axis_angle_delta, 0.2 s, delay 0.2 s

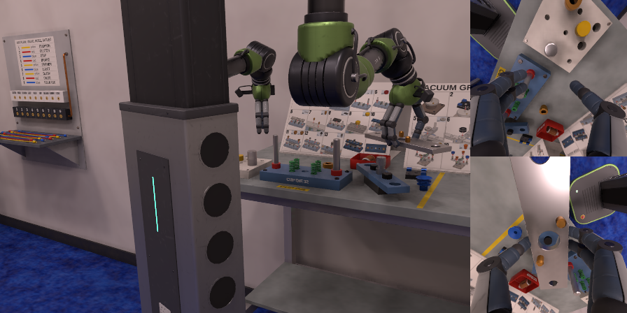R 444 -161 162, -1 1 -100, -95 30 1, 51, tips 0 -34 145, 12 34 147, -12 34 147. L 390 303 156, 0 -1 -100, 69 72 0, 66, tips 0 42 145, 12 -41 146, -12 -41 147. Base. Camera -558 -728 387, 61 76 -23, 77 -63 -5

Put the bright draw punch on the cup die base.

right position: 0.0 0.0 0.4; gripper: 3.6; thumb: 0.0 4.0 -1.6; index: 0.0 -3.5 -1.3; middle: 0.0 -3.5 -1.2
left position: -2.5 3.0 -2.6; rotation: 0.41 0.13 0.90 1.7; gripper: 6.6; thumb: 0.0 0.0 0.0; index: 0.0 0.0 0.0; middle: 0.0 -0.1 0.0
base: 0.0 0.0 0.0
